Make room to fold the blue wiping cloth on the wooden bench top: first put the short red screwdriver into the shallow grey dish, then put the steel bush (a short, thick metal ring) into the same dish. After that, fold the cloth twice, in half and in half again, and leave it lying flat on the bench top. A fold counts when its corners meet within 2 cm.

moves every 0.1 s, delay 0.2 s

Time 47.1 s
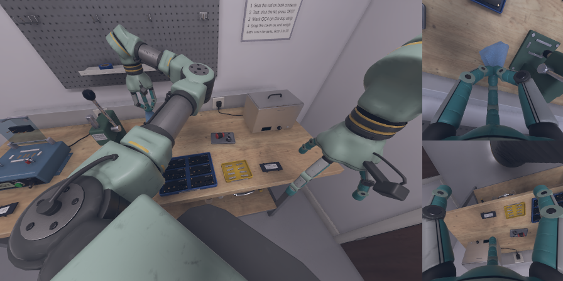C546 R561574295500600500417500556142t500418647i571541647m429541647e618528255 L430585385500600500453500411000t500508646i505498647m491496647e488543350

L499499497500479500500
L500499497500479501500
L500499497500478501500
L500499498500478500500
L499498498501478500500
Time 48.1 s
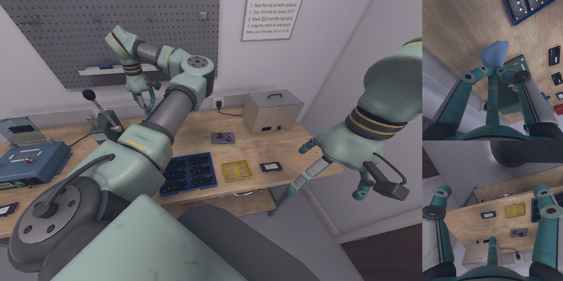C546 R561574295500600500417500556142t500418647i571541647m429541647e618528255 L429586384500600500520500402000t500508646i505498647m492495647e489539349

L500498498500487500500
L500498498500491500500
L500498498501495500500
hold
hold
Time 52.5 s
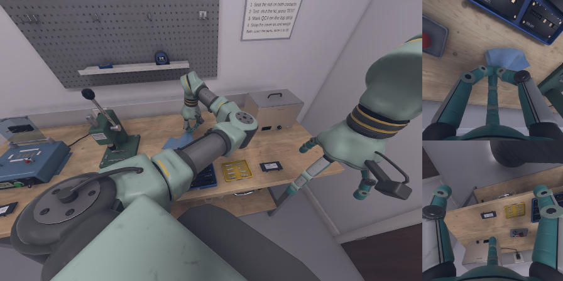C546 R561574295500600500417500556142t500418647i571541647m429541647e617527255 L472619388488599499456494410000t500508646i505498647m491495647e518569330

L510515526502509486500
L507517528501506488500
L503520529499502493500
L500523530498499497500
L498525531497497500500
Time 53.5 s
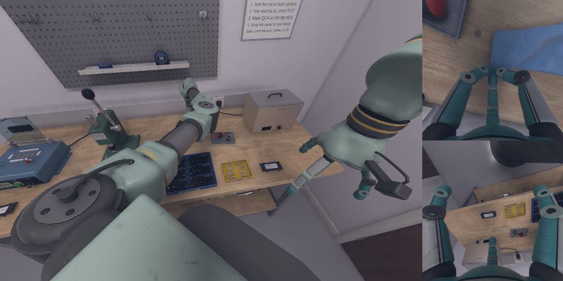C546 R561574295500600500417500556142t500418647i571541647m429541647e617527255 L476637414509600498449503414000t500508646i505498647m491495647e492570347

L495507526512497501500
L496505520509498501500
L498501511506499500500
hold
hold
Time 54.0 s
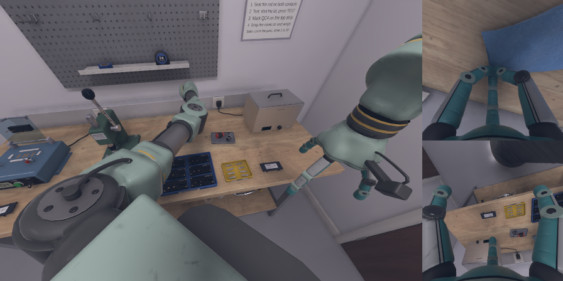C546 R561574295500600500417500556142t500418647i571541647m429541647e617527255 L474641428507599514452515414000t500508646i505498647m491495647e482574350

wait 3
L500498497
hold
hold
Lt500487492i482509487m519510487
Lt500496496i494503493m508505493
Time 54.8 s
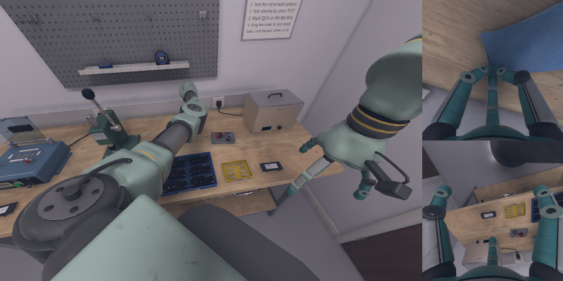C546 R561574295500600500417500556142t500418647i571541647m429541647e617527255 L474641429507599516452517414000t500508646i505498647m491495647e481574350

Lt500507499i507495498m497498498
Lt500511501i512493500m492495500
Lt500512502i513491502m491495501
Li509495502m493496501
Lt500502500i503498500m497498500
hold
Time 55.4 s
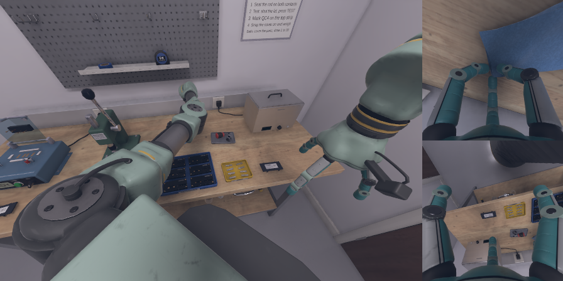C546 R561574295500600500417500556142t500418647i571541647m429541647e617527255 L474641429507599516452517414020t500519647i515491646m485491646e481574350

Li499500500
Lm501500500
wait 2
L499484493t500509500i508496500m492496500
L498471489500499500500
L498463485499495500500
L498468483498490500500
L498477484497484499500
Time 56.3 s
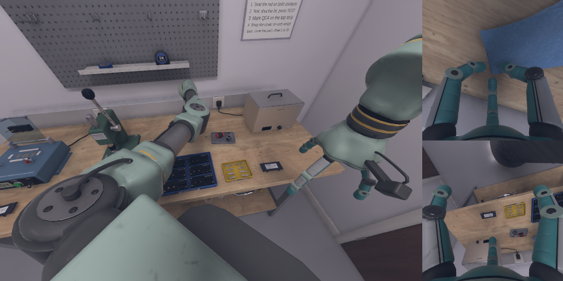C546 R561574295500600500417500556142t500418647i571541647m429541647e618527255 L474637427507598516453517414033t500525647i521488647m479488646e485573349

L499485485497481499500
L499490486496479499500
L499492486496478499500
L499493485496478499500
L499494484497478499500
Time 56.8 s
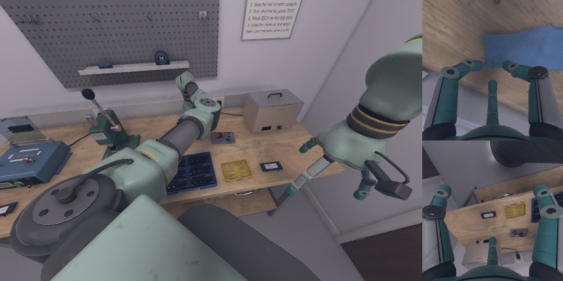C546 R561574295500600500417500556142t500418647i571541647m429541647e617527255 L473628421505599513474514404040t500528647i524486647m476486646e494567347

L500495483496478498500
L499497483496478498500
L500497483496478499500
L500498483497478500500
L500498483497478500500
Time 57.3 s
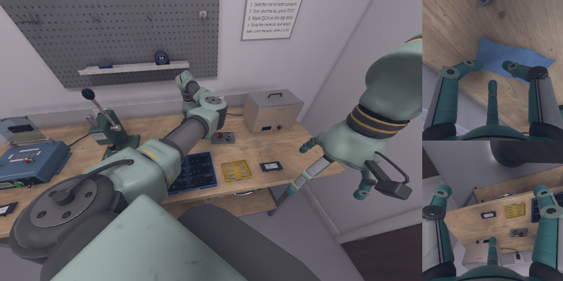C546 R561574295500600500417500556142t500418647i571541647m429541647e617527255 L472626414504600508513508401040t500528647i524486647m476486646e500564344

L499499483497478500500
L499499483497478500500
L499500483497478501500
L500500484497478501500
L499500484497479501500
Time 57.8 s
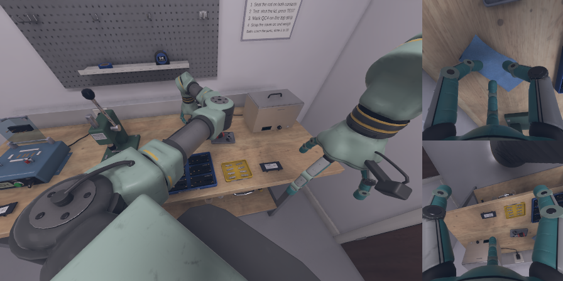C546 R561574295500600500417500556142t500418647i571541647m429541647e617527255 L472626408502600505543503410040t500528647i524486647m476486646e504563342

L499500485498481500500
L499500487498483500500
L499500490498487500500
L500499492499490500500
hold
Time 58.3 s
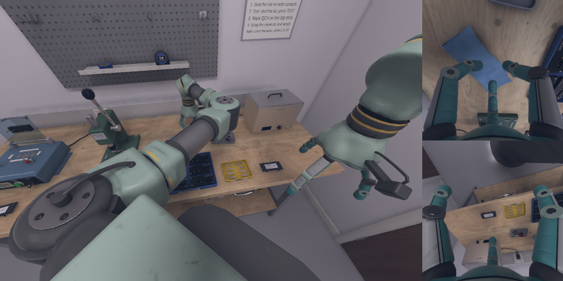C546 R561574295500600500417500556142t500418647i571541647m429541647e617527255 L472627401500600501569501428040t500528647i524486647m476486646e508562340

hold
hold
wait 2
L499499499
L499499500
hold
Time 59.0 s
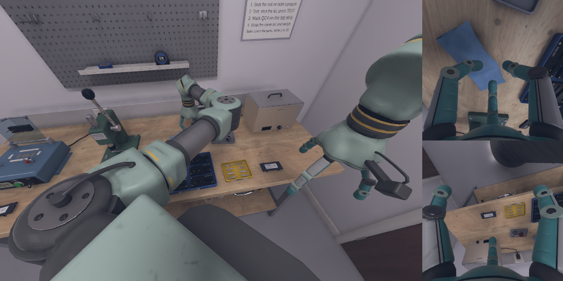C546 R561574295500600500417500556142t500418647i571541647m429541647e617527255 L472627399500600500575500434040t500528647i524486647m476486646e509561339

hold
hold
L497510499500501500500t500497500i497501500m503501500
L494523500500503500500t500496499i495503499m504502499
L493534501500504500500t500497500i498501500m502501500
L495535501500504500500t500496499i495503498m505503499
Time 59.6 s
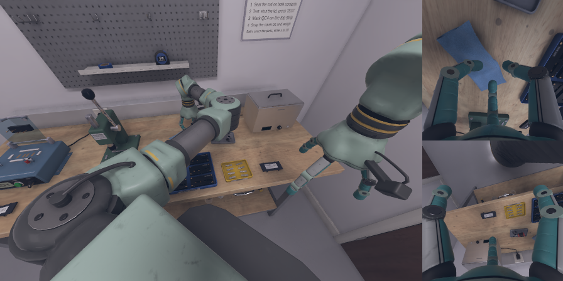C546 R561574295500600500417500556142t500418647i571541647m429541647e617527255 L472628400500600500575500434039t500528647i524486647m476486646e508562340

L498530500t500492497i489506495m510506496
L500522498t500501501i501499501m500500501
L501512497i504498502
Lt500505502
hold
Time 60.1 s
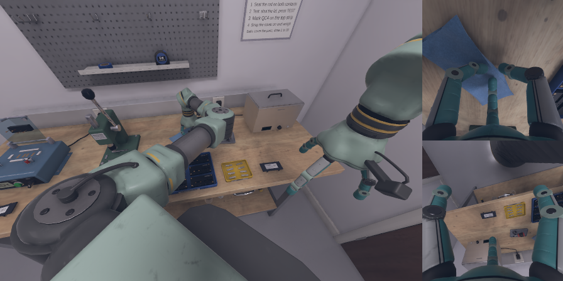C546 R561574295500600500417500556142t500418647i571541647m429541647e617527255 L470643400500600499572500431021t500520645i515491644m484491644e505572340

hold
Li502499501
Li502499501
L500500499i503499501
L500501499
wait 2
Li504499501m499499500
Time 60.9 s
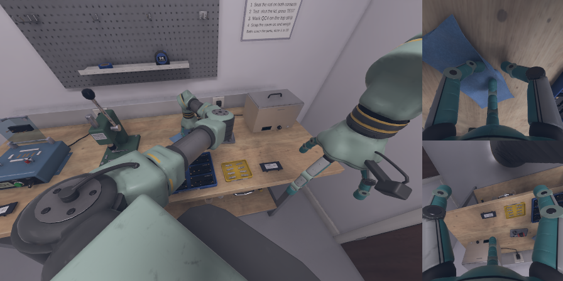C546 R561574295500600500417500556142t500418647i571541647m429541647e617527255 L470644400500600500572500431032t500525647i520488646m479488647e504573340

L499501499
hold
Li504498501m498499500
hold
Lt500496500i500500501m503502500
Lt500495500i498501501
Lt500495500
Lt500495500i497502501m504502501
Lt500495500i497502500m504502500
Lt500495500i497502500m504502500
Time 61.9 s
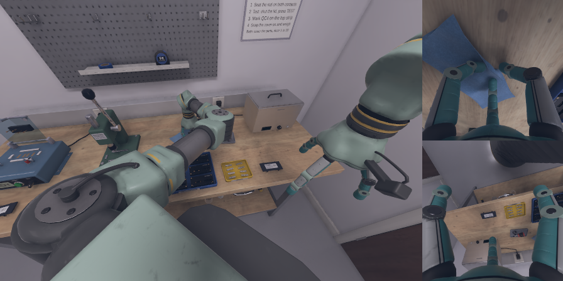C546 R561574295500600500417500556142t500418647i571541647m429541647e617527255 L470644401500600500572500431027t500521647i519489646m481489646e504573340

Lt500495500i496502500m505503500
Lt500495500
L500501498t500495500i497502501m504502500
L500502498t500495500i497502501m504502500
Lt500495500i497502501m504502500
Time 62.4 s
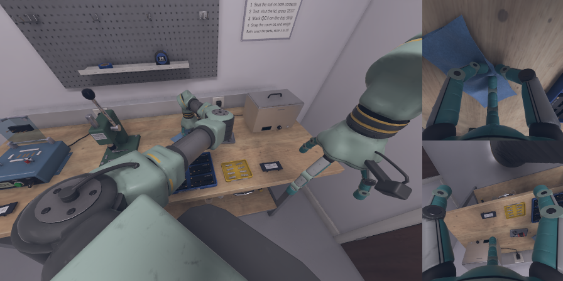C546 R561574295500600500417500556142t500418647i571541647m429541647e617527255 L470644401500600500572500431013t500513647i514492646m487493646e504573340

Lt500495500i496502500m504502500
Lt500494500i496502500m504503500
Lt500494499i496502500m505503500
L499502498t500493499i499500500m501501500
Lt500491495i492505496m509506495
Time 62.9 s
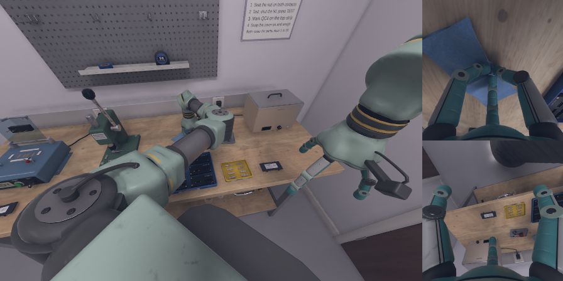C546 R561574295500600500417500556142t500418647i571541647m429541647e617527256 L470644401500600500572500431005t500508648i511494647m490494647e504573340

Lt500485492i485509491m516510490
L499502498t500481488i479513486m522514485
hold
Li480512487
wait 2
L503489504
L507479509
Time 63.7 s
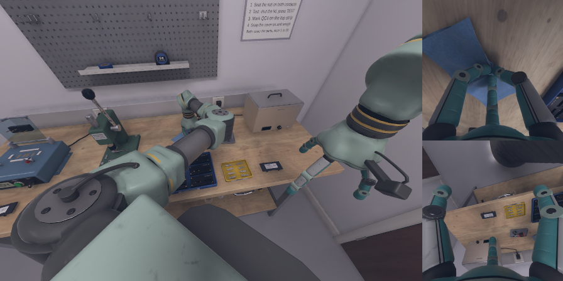C546 R561574295500600500417500556142t500418647i571541647m429541647e617527255 L470644401500600500572500431003t500506648i510494646m491494647e504573340

L511468517500499500500
L514466521499498499500
L516467525499497499500
L517471526499496499500
L515477523
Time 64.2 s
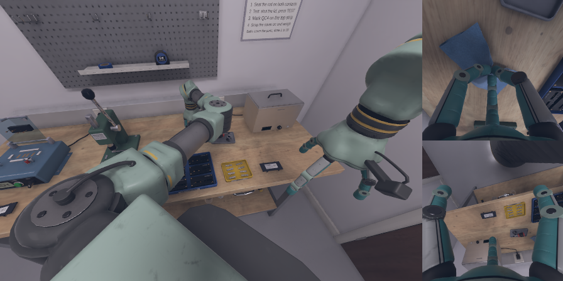C546 R561574295500600500417500556142t500418647i571541647m429541647e617527255 L475633408501600499573499432003t500506648i510494646m492494647e501564344

L511483517500498499500
L506490509
hold
L501497499
hold
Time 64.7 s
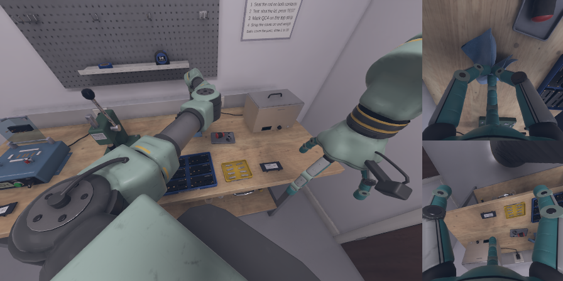C546 R561574295500600500417500556142t500418647i571541647m429541647e617527255 L480626416501600498575498434003t500506648i510494646m492494647e494559348

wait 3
L499491497
L498482495501499500500
L497475494
L497474494
L497476495500500501500
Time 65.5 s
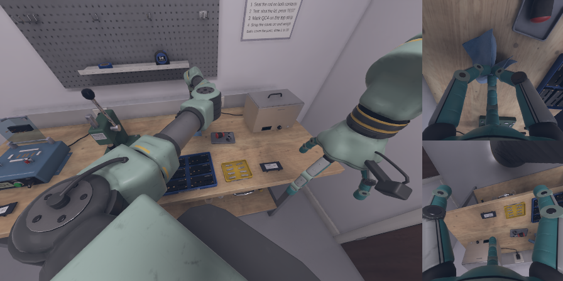C546 R561574295500600500417500556142t500418647i571541647m429541647e617527255 L480623415502600499576498435003t500506648i510494646m492494647e496556347

L498481496
L498489496
L499494497
hold
L500498498
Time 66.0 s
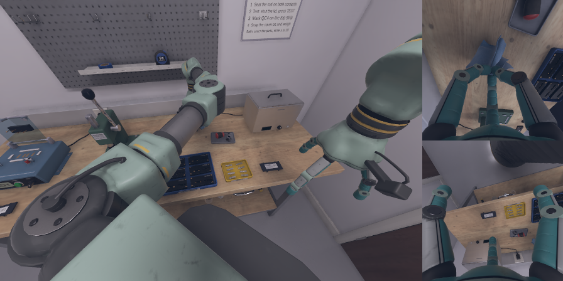C546 R561574295500600500417500556142t500418647i571541647m429541647e617527255 L479615414501600499576498435003t500506648i510494646m492494647e497552347

hold
hold
hold
hold
hold
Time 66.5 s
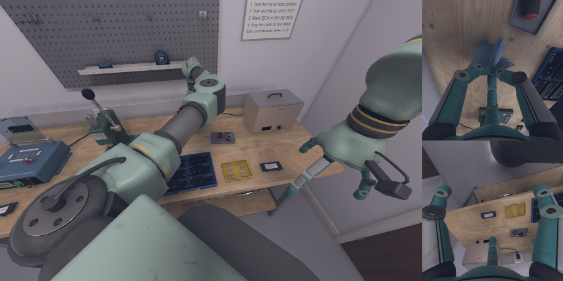C546 R561574295500600500417500556142t500418647i571541647m429541647e617527255 L479615414501600499576498435003t500506648i510494646m492494647e497552347

hold
hold
hold
hold
hold
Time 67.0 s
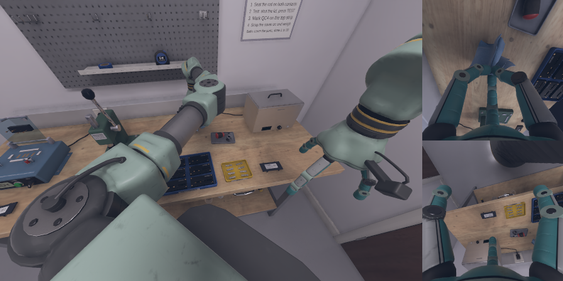C546 R561574295500600500417500556142t500418647i571541647m429541647e617527255 L479615414501600499576498435003t500506648i510494646m492494647e497552347

hold
hold
hold
hold
hold
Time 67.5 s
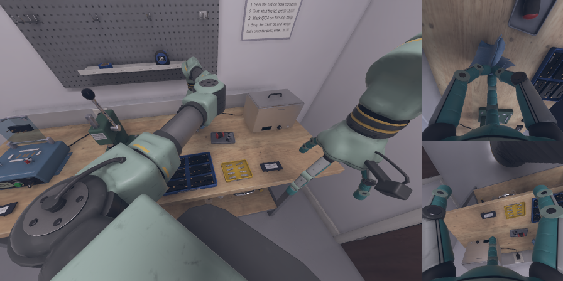C546 R561574295500600500417500556142t500418647i571541647m429541647e617527255 L479615414501600499576498435003t500506648i510494646m492494647e497552347

hold
hold
hold
L489498492500503500500
L476498486500506500500
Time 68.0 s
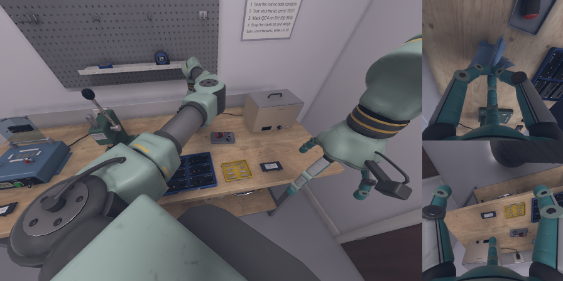C546 R561574295500600500417500556142t500418647i571541647m429541647e617527255 L479615414501600499576498435003t500506648i510494646m492494647e497552347

L462498478500509500500
L455498474500510500500
L451498472500511500500
L451498472500512500500
L451498472499512500500
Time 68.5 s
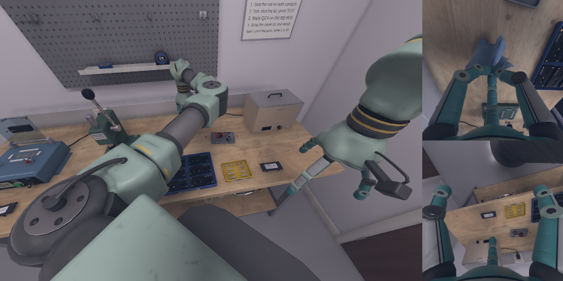C546 R561574295500600500417500556142t500418647i571541647m429541647e617527255 L463615406501600499567499426003t500506648i510494646m492494647e498553346

L451498472499512500500
L450498472500512501500
L451498473500512501500
L455498474500511500500
L461498477499510500500
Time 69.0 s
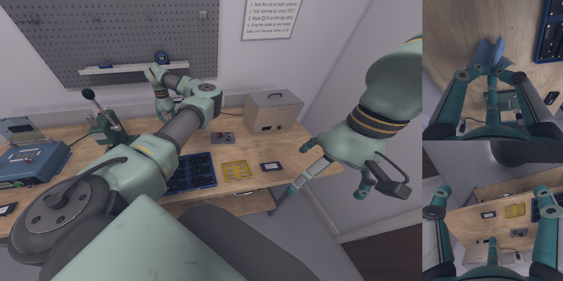C546 R561574295500600500417500556142t500418647i571541647m429541647e617527255 L443614395501600499553499415003t500506648i510494646m492494647e495556348

L469498482499508500500
L477498487500506501500
L487498492
hold
hold
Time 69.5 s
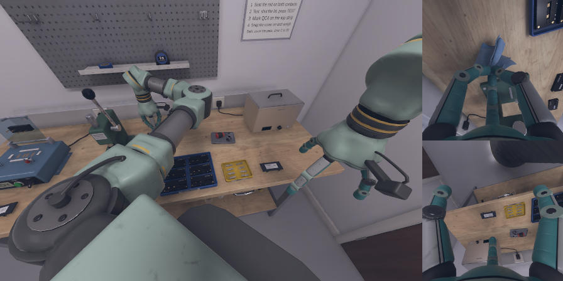C546 R562574295500600500417500556142t500418647i571541647m429541647e618527255 L427614387501600498541498409002t500506648i509493646m492494647e487559351

hold
hold
hold
hold
hold
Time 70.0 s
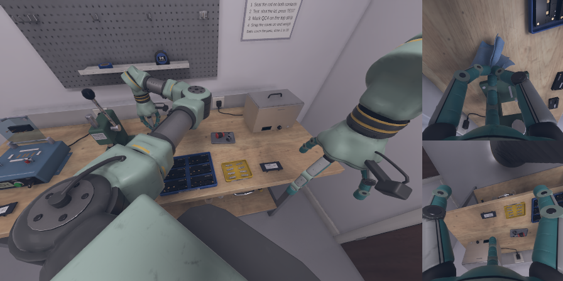C546 R562574295500600500417500556142t500418647i571541647m429541647e617527255 L427614387500600498541499409002t500506648i509493646m491494647e486559351

hold
hold
hold
hold
hold
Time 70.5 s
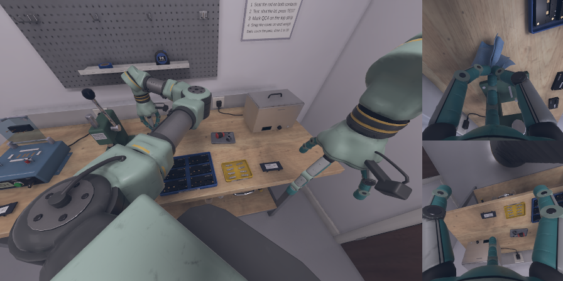C546 R562574295500600500417500556142t500418647i571541647m429541647e618527255 L427614387500600498541499409002t500506648i509493646m491494647e486559351

hold
hold
hold
hold
hold
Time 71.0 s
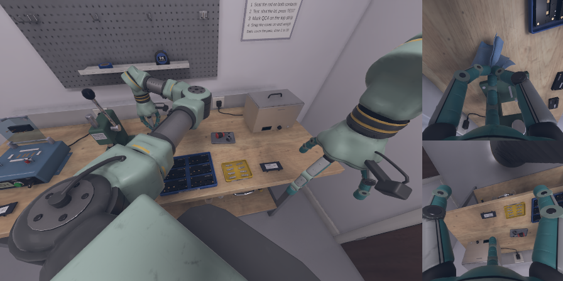C546 R562574295500600500417500556142t500418647i571541647m429541647e618527255 L427614387500600498541499409002t500506648i509493646m491494647e486559351

hold
hold
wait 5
L512503499498500503500
L524507501496500507500
L536511503494499511500
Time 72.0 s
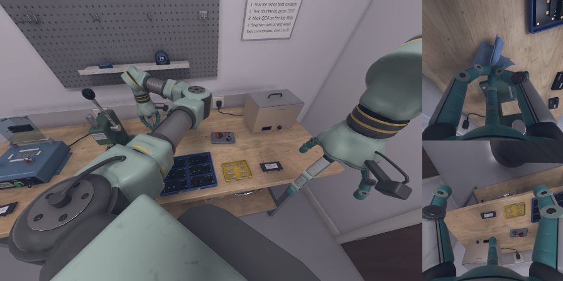C546 R562574295500600500417500556142t500418647i571541647m429541647e618527255 L427614387500600498541499409002t500506648i509493646m491494647e486559351

L540512505494499512500
L542513507496498511500
L541513510498497508500
L539513512500496507500
L538513513501497505500
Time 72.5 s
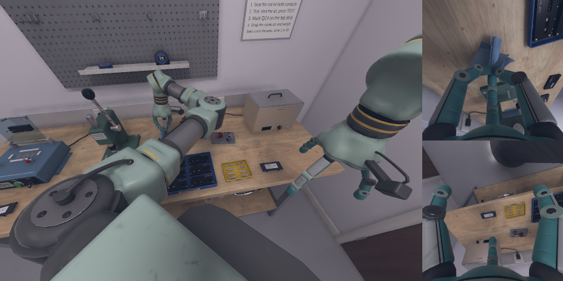C546 R562574295500600500417500556142t500418647i571541647m429541647e617527255 L440619389486599491543497410002t500506648i509493646m491494647e498566345

L537515515500499504500
L536517516
L534520517499501501500
L533521518499502500500
L532521519498502499500
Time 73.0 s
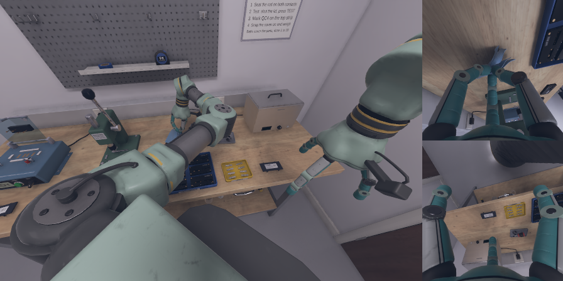C546 R561574295500600500417500556142t500418647i571541647m429541647e617527255 L459628396478597489546500411002t500506648i509493646m491494647e505569340

L531520520497503498500
L529519520497504496500
L527517518497504494500
L521513514497504494500
L515509510498503495500
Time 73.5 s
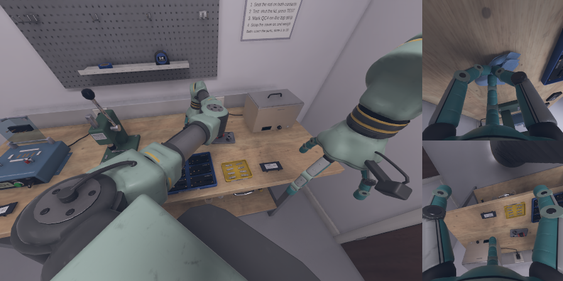C546 R561574295500600500417500556142t500418647i571541647m429541647e617527255 L474638406479597485542495409002t500506648i509493646m491494647e494570346

L509504505499502496500
hold
hold
hold
L500497495500500500500
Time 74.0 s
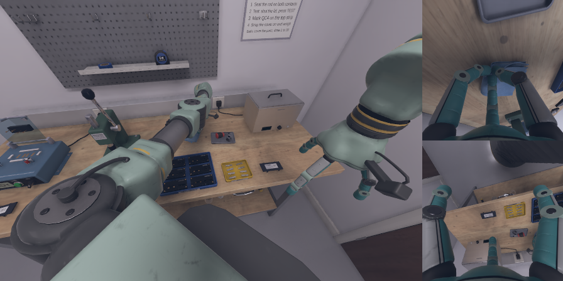C546 R561574295500600500417500556142t500418647i571541647m429541647e617527255 L479642410485597483538490408002t500506648i509493646m491494647e481570351

hold
hold
hold
L499498495
hold
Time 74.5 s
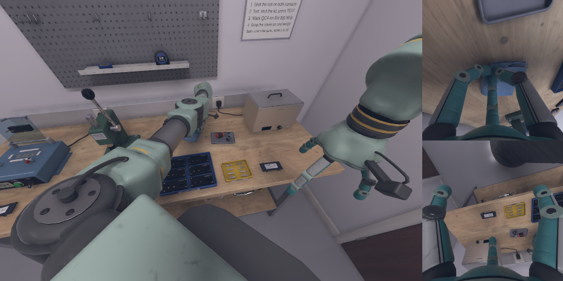C546 R561574295500600500417500556142t500418647i571541647m429541647e617527255 L479641411485597483538490408002t500506648i509493646m491494647e479570351

Lt500482490i482512488m520513486
L500497495t500492493i490507492m512508491
Lt500508498i503500498m497499497e489500503
L500497496t500516499i512494500m488494499
L500497495t500519500i514492502m486492500
